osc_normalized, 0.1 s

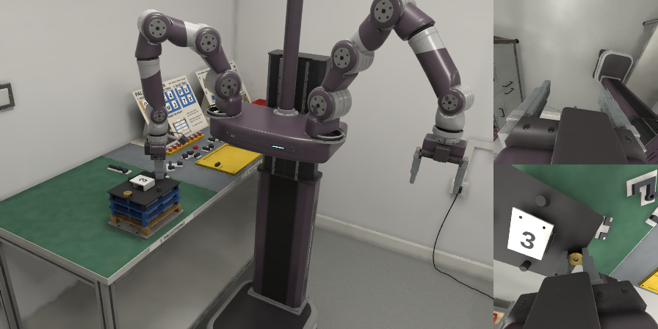R 245 -331 144, 0 0 -100, -80 -60 0, 25. L 174 529 324, 0 0 -100, 0 -100 0, 94. Base. Camera 1266 546 817, -80 -42 -43, -48 88 4

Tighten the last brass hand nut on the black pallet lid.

[0.000, 0.000, 0.000, 0.000, 0.000, -0.289, 1.00, 0.000, 0.000, 0.000, 0.000, 0.000, 0.000, -1.00, 0.000, 0.000, 0.000]
